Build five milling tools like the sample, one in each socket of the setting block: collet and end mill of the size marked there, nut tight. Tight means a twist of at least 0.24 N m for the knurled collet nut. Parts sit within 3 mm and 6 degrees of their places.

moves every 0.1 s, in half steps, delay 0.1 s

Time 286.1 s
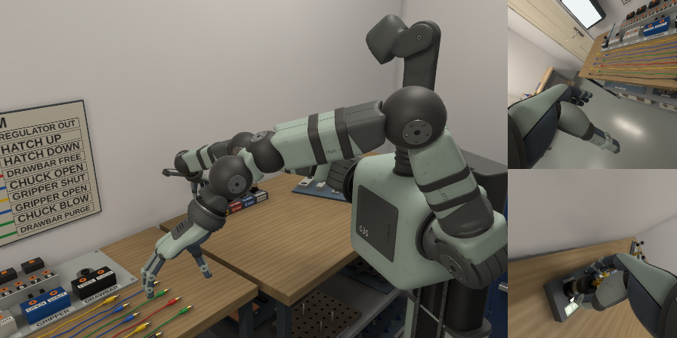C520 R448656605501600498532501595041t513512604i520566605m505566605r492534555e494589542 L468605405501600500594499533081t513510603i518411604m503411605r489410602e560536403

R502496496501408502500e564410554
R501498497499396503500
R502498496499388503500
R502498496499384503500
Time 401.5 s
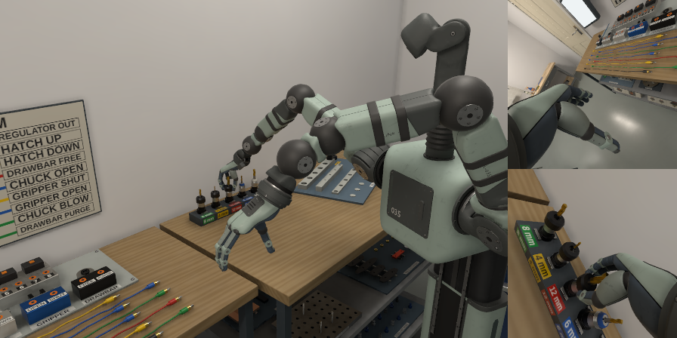C520 R472655627499600500415499553027t512519604i520559605m505558605r491534550e536562579 L496605424501600500593499538081t513510603i518411604m503411605r489410602e588536426

R502496499502618499500t502503499i500498499m500498499r500501499
R502496499503618498500t501502499r500501501
R502496499502616499500t501503499r500500502
R501498497502610499500t502509499i499496500m500497499
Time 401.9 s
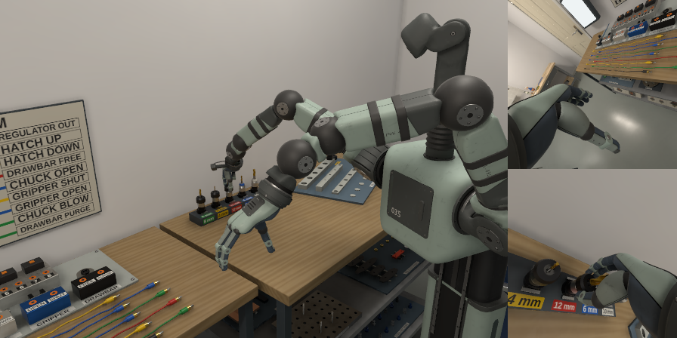C520 R473654628501600501482499598029t513517604i520559605m505558605r491535549e525566567 L496605424501600500593499538081t513510603i518411604m503411605r489410602e588536426

R502500499500598500500t503515497i499494499m500494498
R503502498500582500500t503519495i499492498m500492497r500500499
R505502497500558500500t501508499i500496499m500496499r500500499
R504500495500532500500t500498500i500501500m500501500r500501500
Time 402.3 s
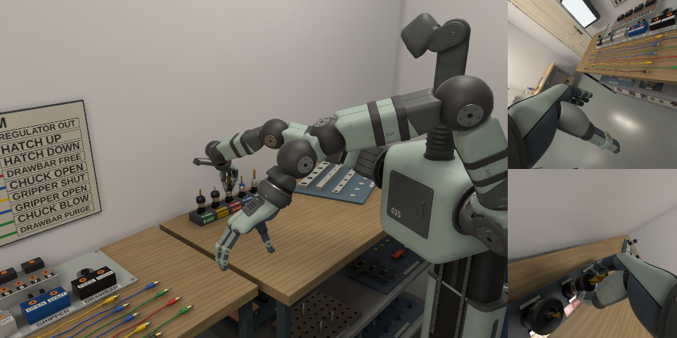C520 R472654627501600501548499587027t512519604i520559605m505558605r491535550e516588562 L496605424501600500593499538081t513510603i518411604m503411605r489410602e588536426

R504500495498514501500r500500501
Rt501498500i500501500m500501500
R505500497t501498500i500501500m500501500
Rt500497500i500503500m500502500
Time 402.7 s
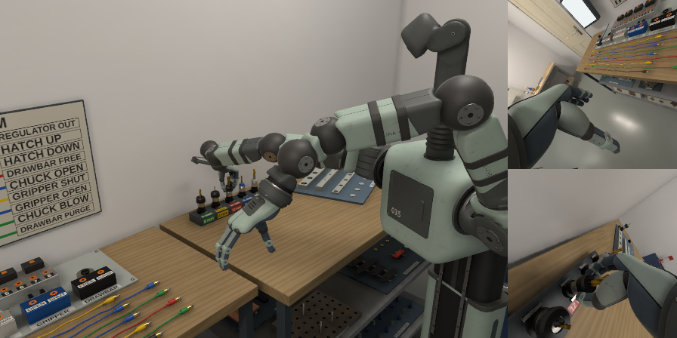C520 R472655627501600500561499579031t512516604i520560605m505560605r491535551e515596563 L496605424501600500593499538081t513510603i518411604m503411605r489410602e588536426

Rt500496500i500505500m500505500
Ri500504500m500504500
Ri500503500m500504500r500500501
R506496499500498500500r500499503
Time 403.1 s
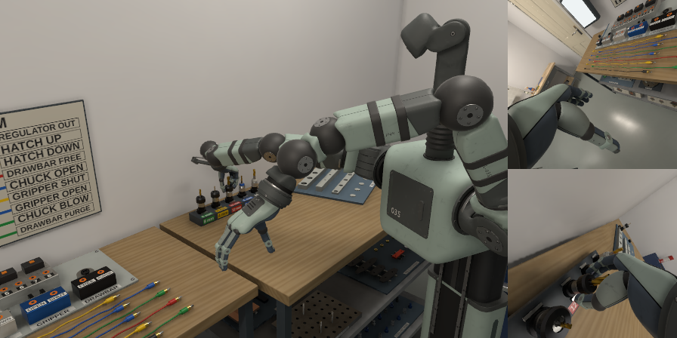C520 R472655627501600500561499579039t512513604i520564605m505564605r491535551e515596563 L496605424501600500593499538081t513510603i518411604m503411605r489410602e588536426

R504498500500478500500r500499504
R503498498500450500500
R504496495500424500500r500500502
R506496494500408500500i500501500e543380520
